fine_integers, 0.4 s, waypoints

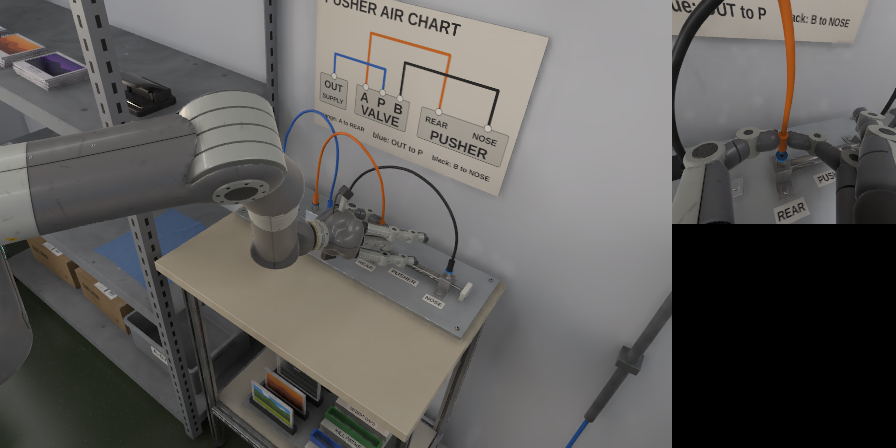R 825 -9 92, 97 -6 -25, -6 -100 1, 6, tips 0 -17 156, 30 98 175, 0 12 159, -30 97 176. Camera 207 -579 752, 50 60 -63, 79 -61 5
82505,-876,9234,24486,-668,19008,589,0,-1683,15630,3034,9800,17534,0,1236,15885,-3034,9698,17583

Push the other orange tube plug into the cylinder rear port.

82218,-879,9025,24493,-685,18990,0,0,-454,14884,3034,9773,17547,0,-960,14567,-3034,9690,17589
